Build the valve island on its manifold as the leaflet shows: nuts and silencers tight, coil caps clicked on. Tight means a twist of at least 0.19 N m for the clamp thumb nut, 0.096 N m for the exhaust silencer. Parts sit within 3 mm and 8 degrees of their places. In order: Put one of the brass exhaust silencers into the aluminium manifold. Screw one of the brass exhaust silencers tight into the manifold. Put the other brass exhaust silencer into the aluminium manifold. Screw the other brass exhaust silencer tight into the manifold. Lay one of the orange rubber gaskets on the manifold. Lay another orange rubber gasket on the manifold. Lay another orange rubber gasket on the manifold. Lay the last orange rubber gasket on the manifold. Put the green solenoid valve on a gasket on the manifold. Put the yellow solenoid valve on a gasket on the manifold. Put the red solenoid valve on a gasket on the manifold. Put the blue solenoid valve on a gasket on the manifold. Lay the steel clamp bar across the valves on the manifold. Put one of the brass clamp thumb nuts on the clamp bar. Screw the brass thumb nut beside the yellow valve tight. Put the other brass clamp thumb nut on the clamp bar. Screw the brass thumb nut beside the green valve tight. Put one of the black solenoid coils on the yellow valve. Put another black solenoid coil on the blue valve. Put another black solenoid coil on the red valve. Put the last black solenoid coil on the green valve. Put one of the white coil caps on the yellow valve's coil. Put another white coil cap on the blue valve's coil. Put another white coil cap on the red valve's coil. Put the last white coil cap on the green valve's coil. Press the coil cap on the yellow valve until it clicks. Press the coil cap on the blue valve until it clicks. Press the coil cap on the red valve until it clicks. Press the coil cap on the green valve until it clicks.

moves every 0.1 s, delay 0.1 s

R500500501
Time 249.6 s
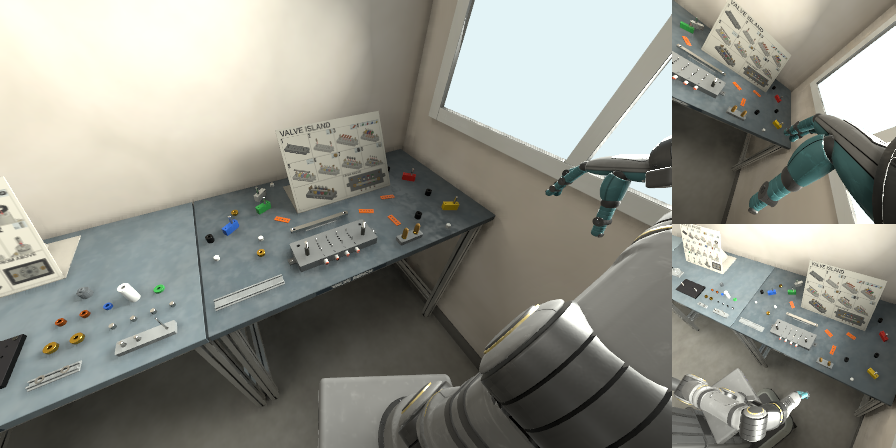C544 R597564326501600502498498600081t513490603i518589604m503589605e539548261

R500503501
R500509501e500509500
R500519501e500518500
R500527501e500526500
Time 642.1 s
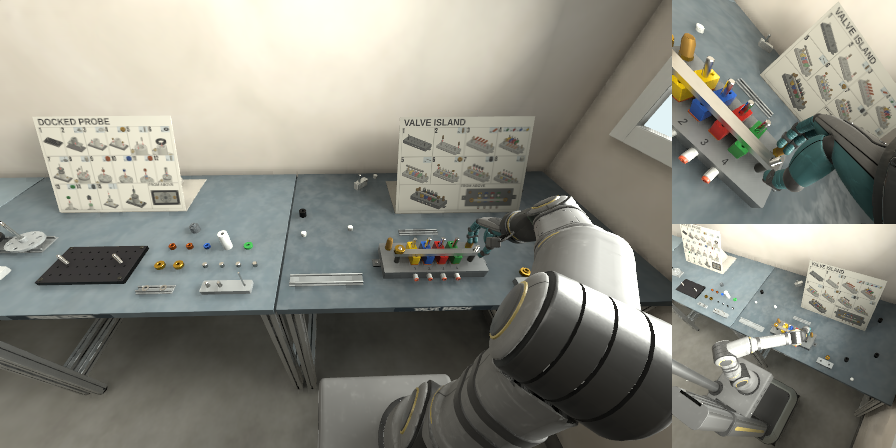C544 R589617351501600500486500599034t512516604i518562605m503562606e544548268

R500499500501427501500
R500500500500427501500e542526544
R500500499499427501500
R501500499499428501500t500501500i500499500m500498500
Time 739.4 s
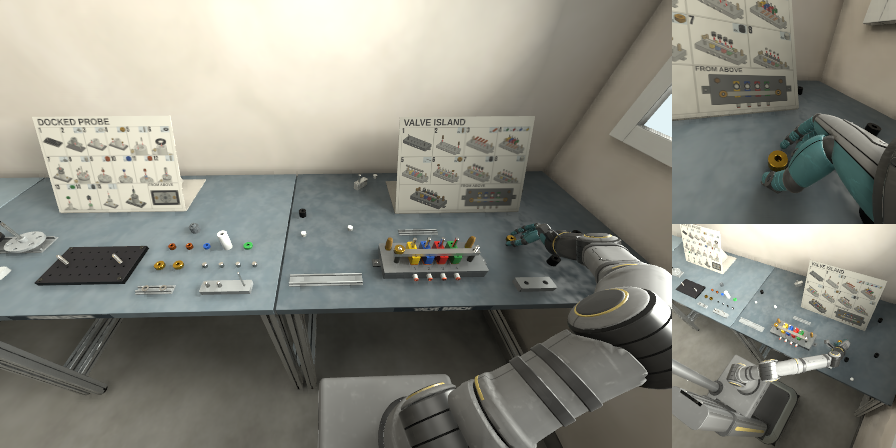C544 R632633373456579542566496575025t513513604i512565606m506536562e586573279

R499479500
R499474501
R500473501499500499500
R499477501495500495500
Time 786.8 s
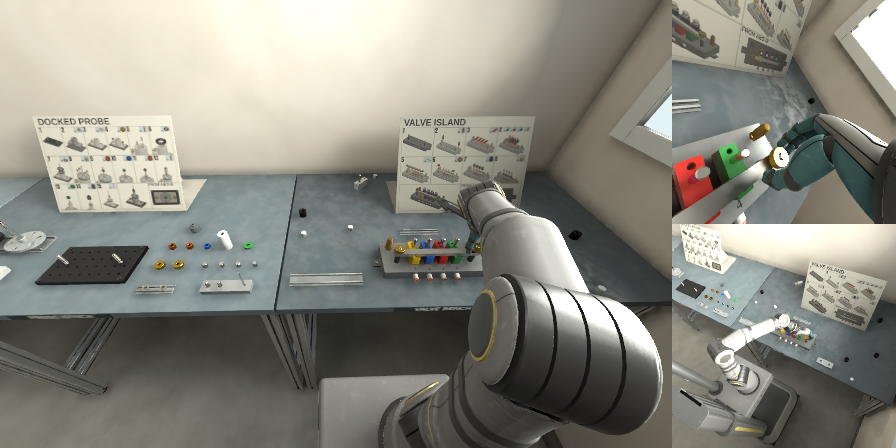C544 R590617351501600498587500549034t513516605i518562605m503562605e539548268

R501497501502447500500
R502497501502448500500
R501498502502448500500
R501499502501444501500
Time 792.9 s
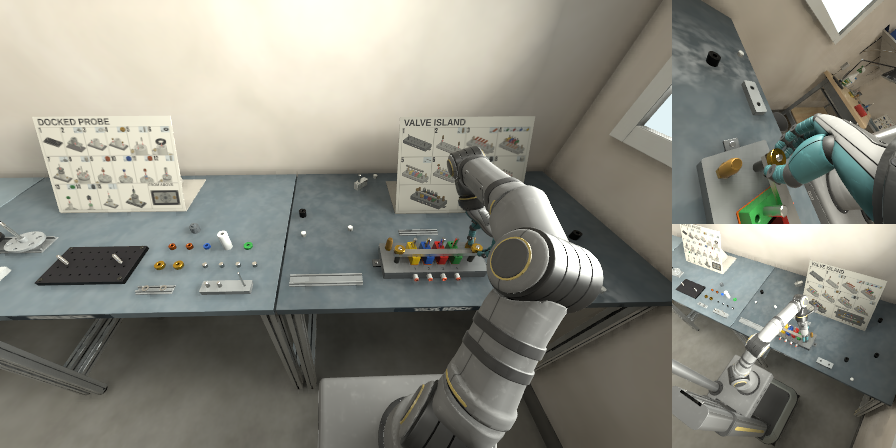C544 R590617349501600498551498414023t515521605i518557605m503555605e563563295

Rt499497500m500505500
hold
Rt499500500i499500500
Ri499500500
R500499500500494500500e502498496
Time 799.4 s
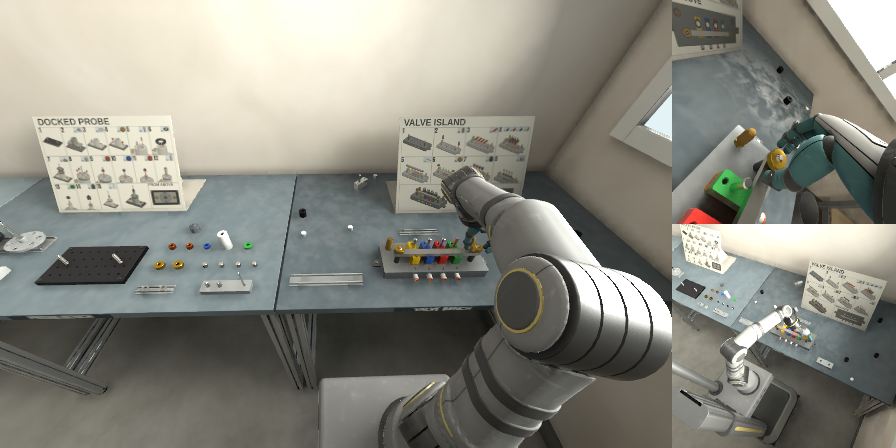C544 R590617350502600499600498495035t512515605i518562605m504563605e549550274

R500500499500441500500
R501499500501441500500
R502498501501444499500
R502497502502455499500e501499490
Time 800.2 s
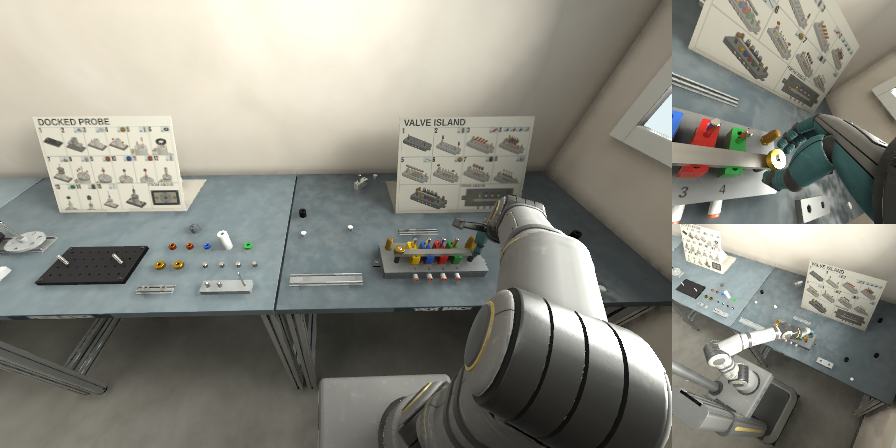C544 R590617351502600501556498583035t513515605i518562605m504563605e537548264

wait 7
R500501501t500504500i500498500m500498500
Rt500506500i500496500m500496500
Rt500506500m500496500
Rt500505500i500496500m500496500
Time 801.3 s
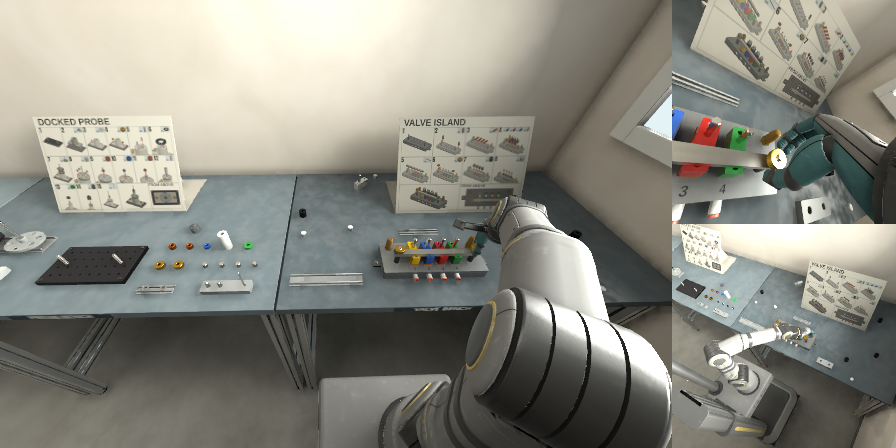C544 R590617351502600501555498583031t513518605i518561605m504561605e537548264

Rt500505500i500496500m500496500
R501500500t500499500i500496500m500496500
Rt500499499i500496500m500496500
Ri500498500m500496500
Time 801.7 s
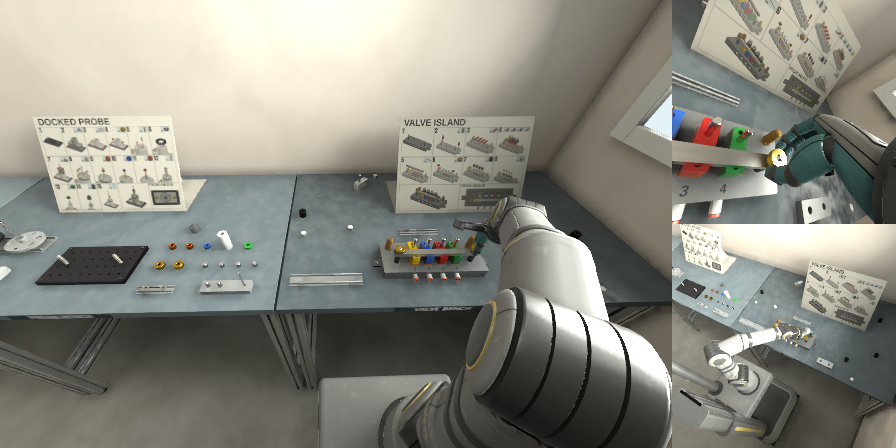C544 R590617351502600501555498583022t513522605i518556605m504557605e537548264

R500500500500502500500i500501500m500496500
R500500500500512500500m500496500
R500500500499523500500t501505499i500496499m500499499
R500500501499531500500t502517495i499487496m500495497
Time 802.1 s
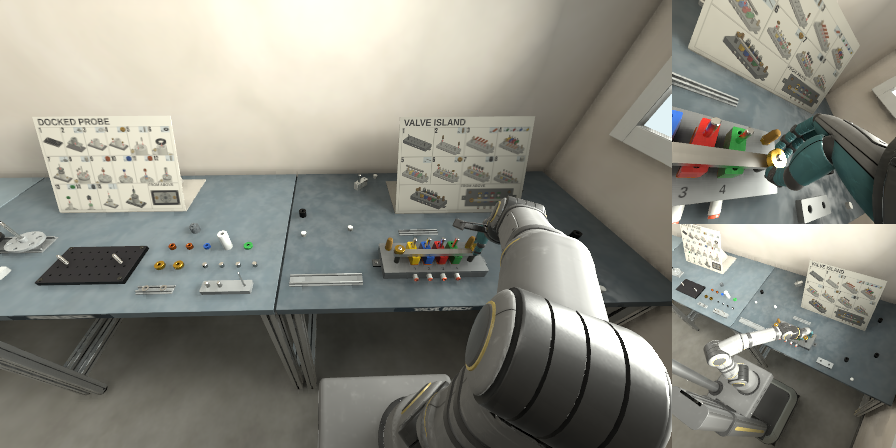C544 R590617351502600501558498581022t513520604i518556605m504553605e536548264

R500500501500534500500t503527490i499481493m500491495
R501499501500532500500t504532486i499478491m500488495
R501498500501529499500t505530487
R502498500500525499500t505524491i498485494m500491497
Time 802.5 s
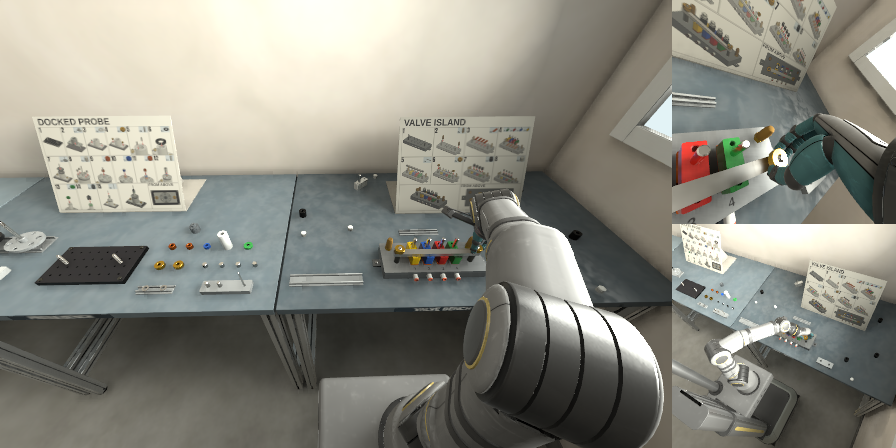C544 R590618351501600500583499556017t511524603i519553605m503553604e537548266

R501499500500521499500t506524491
R501499500500519500500t507524491
R501499499500518500500t509528488i498483493m501490496
R501499499500518500500t510531486i498480492m501489495
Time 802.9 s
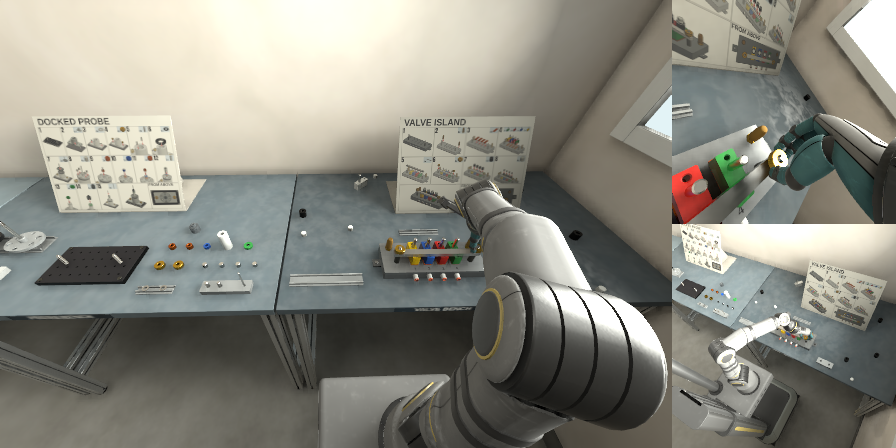C544 R591617351502600500595498532016t508524603i518552605m503553605e541548268

R501500499500519500500t511534483i498478490m501488494
R501500499500519500500t512534483
R500500500500518500500i502477489
R500500502500512500500m501491497
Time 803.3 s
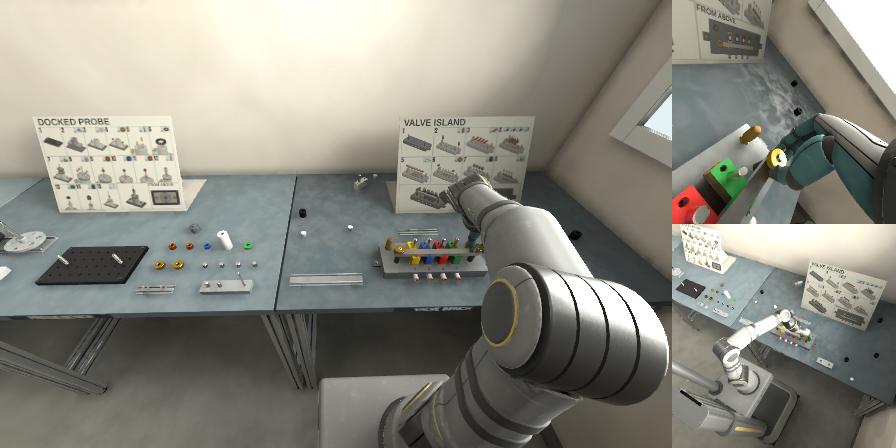C544 R591618350502600500599498511015t509524603i518553605m503550604e544549272

R500500502
hold
Rt514534482i499477489
hold
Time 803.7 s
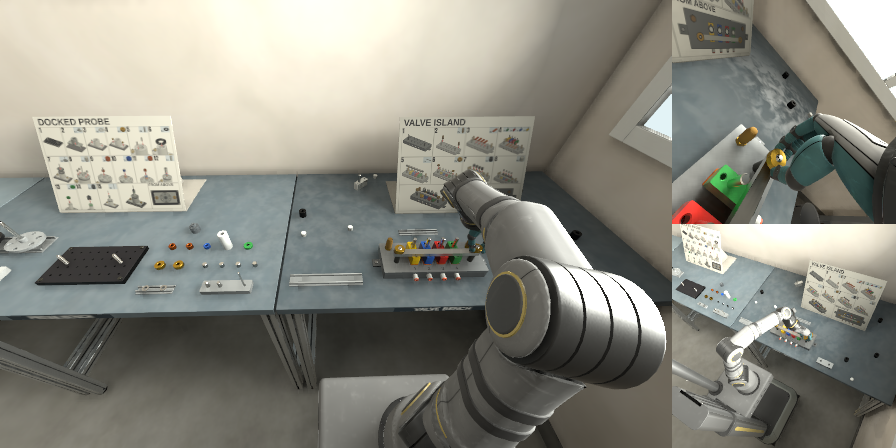C544 R591617350503600499600497501015t508524603i518552605m503550604e546550274

hold
Rt508519494i498488496m500495498
Rt499500500i499500500m499500500
Rt499499500i499501500m500501500
Rt500499500i499502500m500502500
R500500501t501499500i500502500m501502500
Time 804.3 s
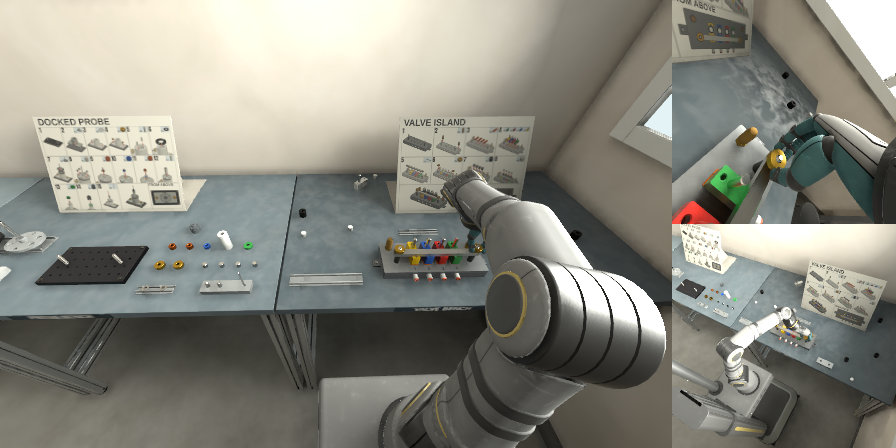C544 R591617350502600499600498501018t506522603i518554605m503552605e546550274

Rt501498500i500502500m500503500
Rt504492500i500509500m500510500
Rt506492501i500507500m500512500
Rt505495501m500508500
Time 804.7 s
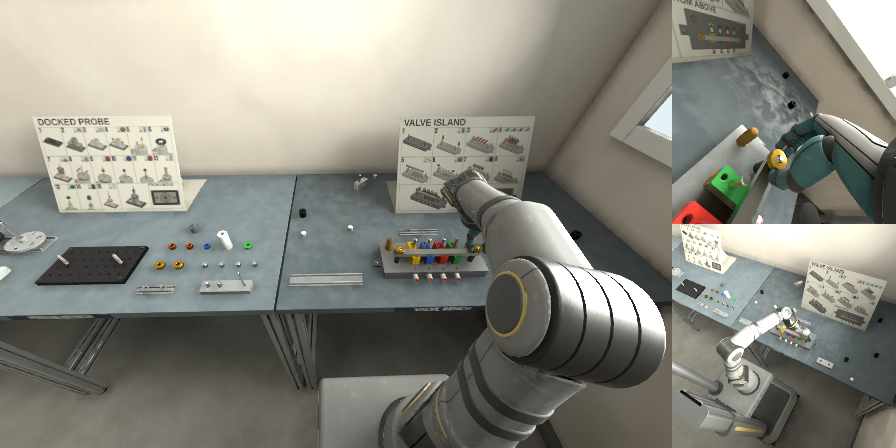C544 R591617350502600499600498501029t508518603i518560605m503558605e546550274

Rt503499501m500502500
R500500500500490500500
R500500500500472500500
R500500499500456501500
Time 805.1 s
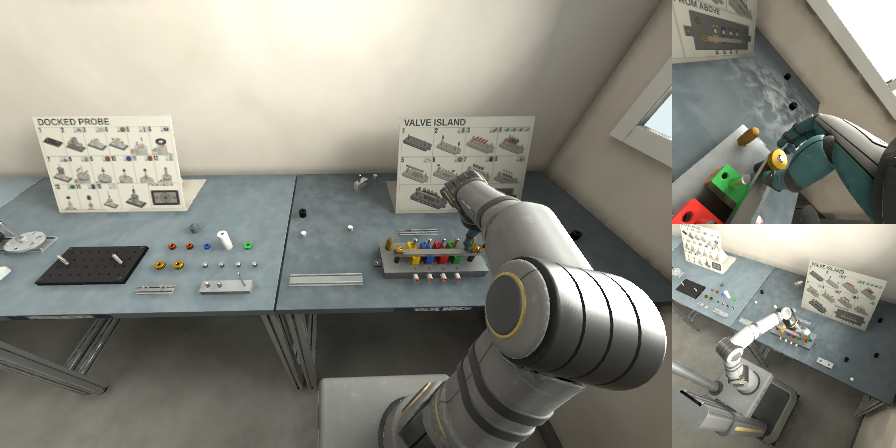C544 R591618350502600499600498506035t512515605i518563605m503563605e546549273

R500500499500446501500
R500499500500444500500
R501499501501446499500
R502498502502453499500
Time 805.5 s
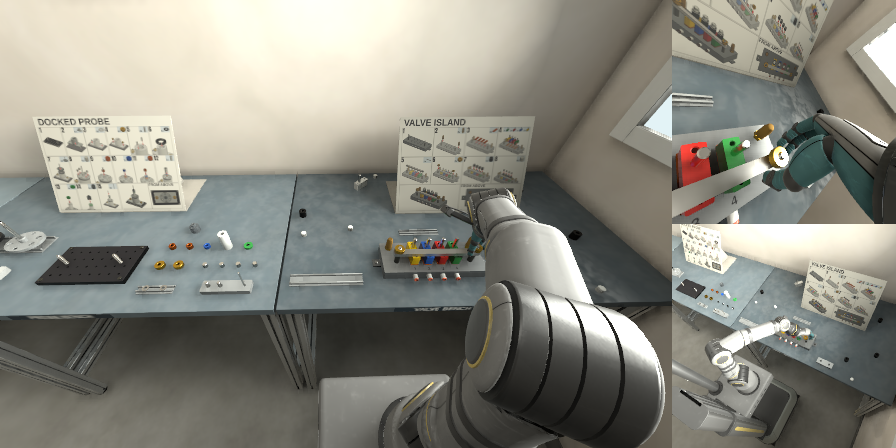C544 R590618351501600499579500562035t512515605i518563605m503563605e537548266

R502498502502469499500
R502499501501484500500
hold
Rt500505500i500496500m500497500
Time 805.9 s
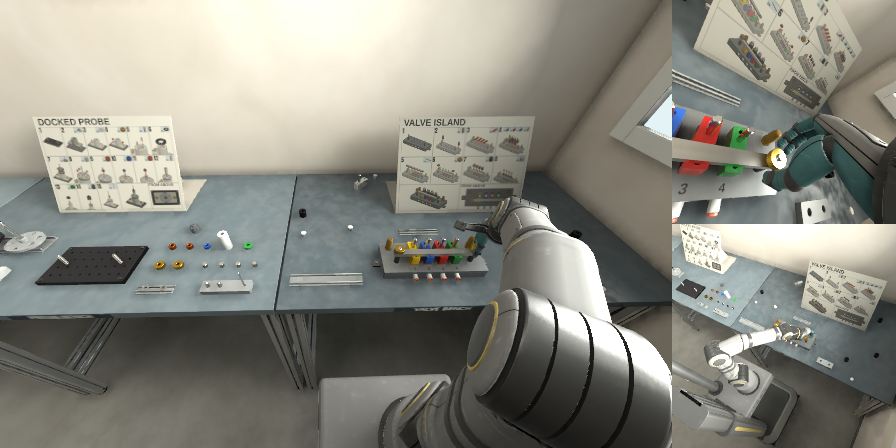C544 R590617351502600502553498585035t512515605i518563605m503563605e537548264

Rt500506500i500495500m500496500
Rt500506500m500496500
Rt500505500i500495500m500496500
Rt500505500i500495500m500496500
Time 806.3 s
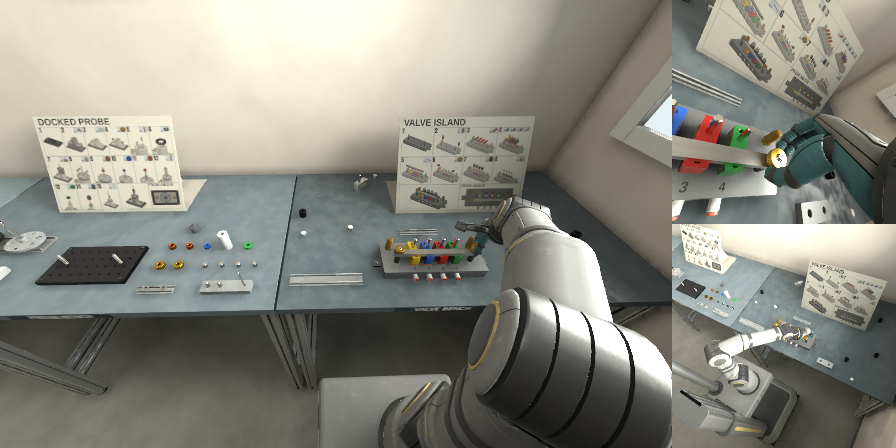C544 R590617351501600501552498585025t512521605i518558605m503559605e537548264

Rt500500499i500495500m500496500
Rt500499500i500499500m500496500
Rm500496501
R500500501500503500500m500496500
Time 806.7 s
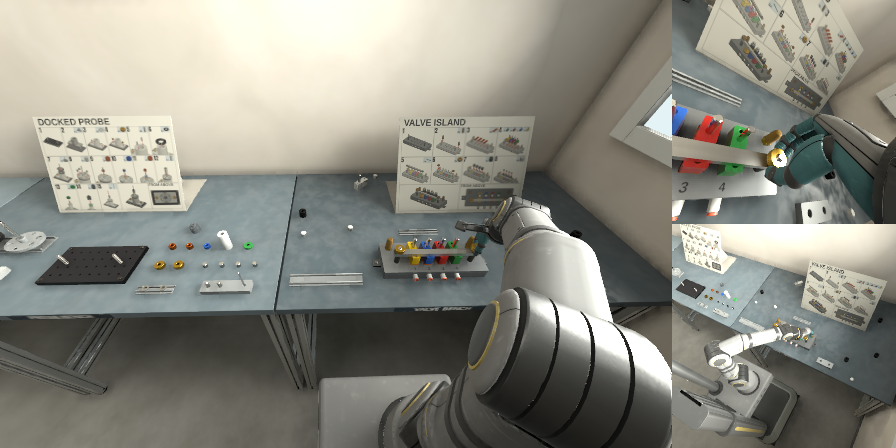C544 R590617351501600501552498585022t512521605i518555606m503554605e537548264

R500499501500512500500m500495500
R500499500500521500500t501505499i499497499m500499499
R500500500500527500500t502518495i499488497m501495498
R500500500500529500500t503528489i499482493m501491495
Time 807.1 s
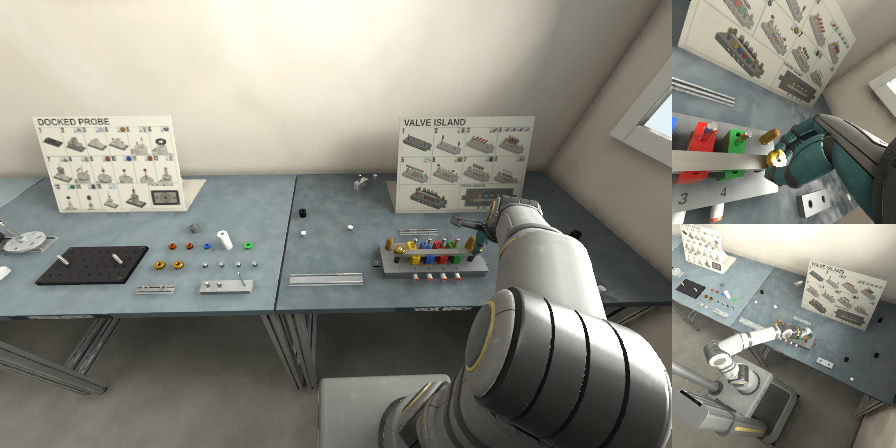C544 R590617351501600501564498577020t512521605i518555605m503553606e537548264

R500500500500527500500t504534485i499477491m501487494
R500499500500525500500t506536482i499476489m500486493
R500499501500523499500t507531485i499478490m500487494
R501499500500521499500t509528488i499481492m500489495
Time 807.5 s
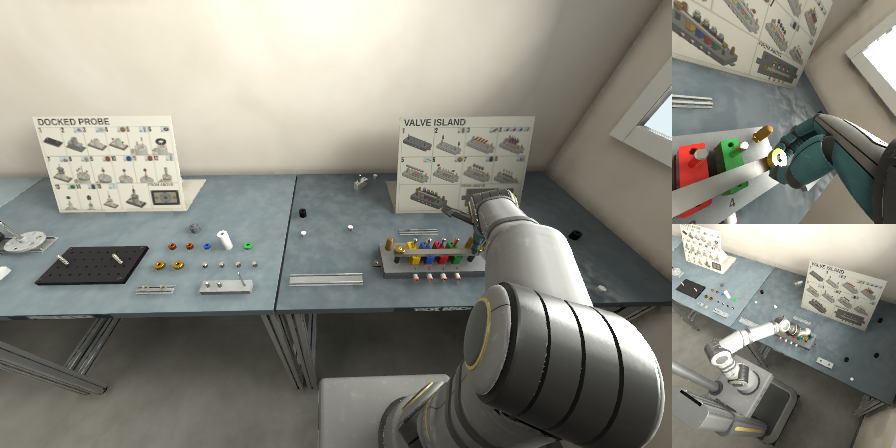C544 R590617351502600501584498554016t508525604i517553605m503552605e537548265

R501499500500519500500t511531485i501478490m501488494
R499499501500518500500t511535483i504476489
R499499503500518500500t510535482i502475488m501492496
R499499504500518500500m501494497
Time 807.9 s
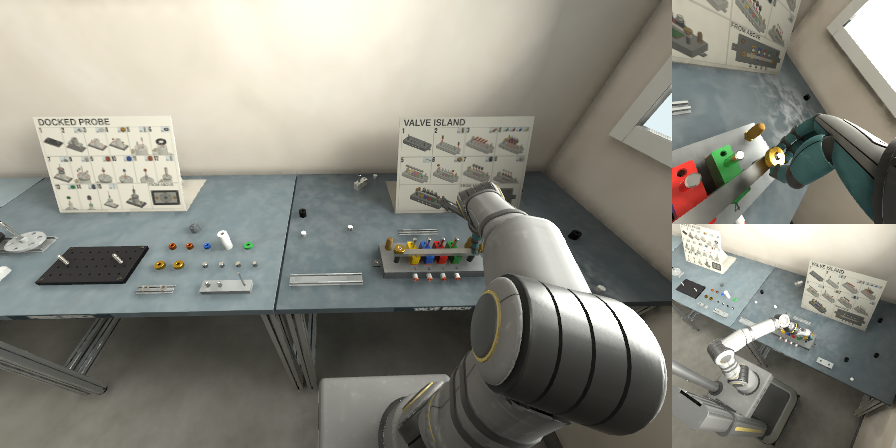C544 R591618350502600500594498533012t509526603i517553605m503547603e539548268

R499499504500518500500
R499499504500516500500t512534482
R499499504500511500500
Rt515533482
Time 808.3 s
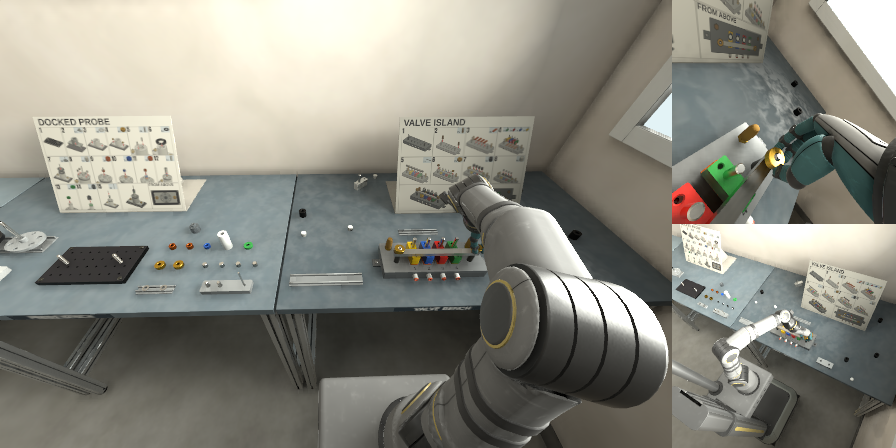C544 R591618350503600499599498514010t505527603i519552605m503547603e543549271

hold
Rt517533482
hold
Rt516531485i498478490m500494498
Rt508515496i498490496m500497499
Rt500499500i501500500m501500500
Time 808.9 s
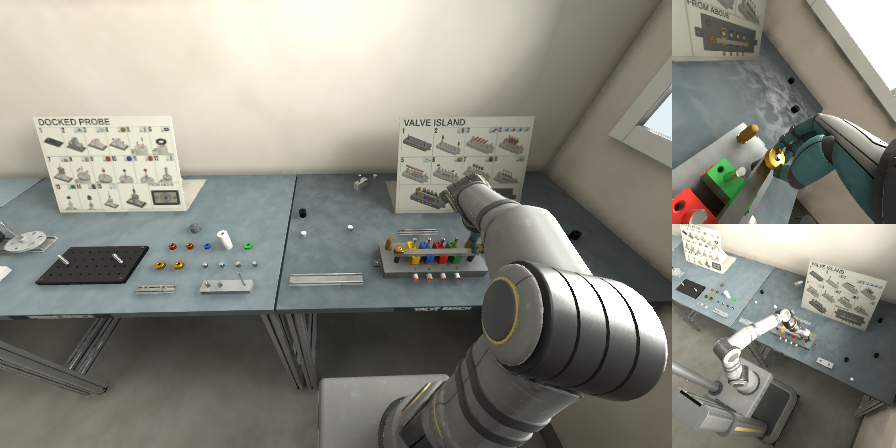C544 R591618350503600499599497511010t505527602i518552605m503547603e544549272

Ri502501500m500501500
Rt501499499i501502500m500502499
Rt501499500i500502500
R499500502t502498500i500504500m500503500
